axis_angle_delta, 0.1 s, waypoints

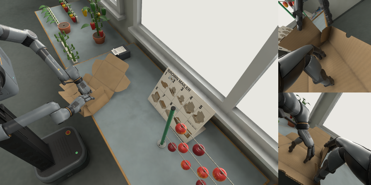R 380 -135 919, 43 27 -86, 82 28 49, 95, tips 17 -13 122, 29 105 124, 6 92 127, -18 107 121. L 417 -20 818, 1 -1 -100, -29 96 -2, 79, tips 17 3 123, 28 -92 125, 6 -94 124, -17 -93 121. Base. Camera 323 -862 1895, 34 50 -80, 84 -54 2

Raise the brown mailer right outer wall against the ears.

right position: -0.2 0.4 2.8; rotation: 0.41 0.08 0.91 1.1; gripper: 9.6; thumb: 0.0 0.0 0.0; index: 0.0 0.1 0.0; middle: 0.0 0.9 -0.1; ring: 0.0 0.0 0.0
left position: -0.1 0.4 -1.1; rotation: -0.14 0.69 0.71 0.7; gripper: 6.4; thumb: 0.3 -1.1 0.1; index: 0.0 0.1 0.0; middle: 0.0 0.3 0.1; ring: 0.0 -0.1 0.0
base: 0.0 0.0 -0.1
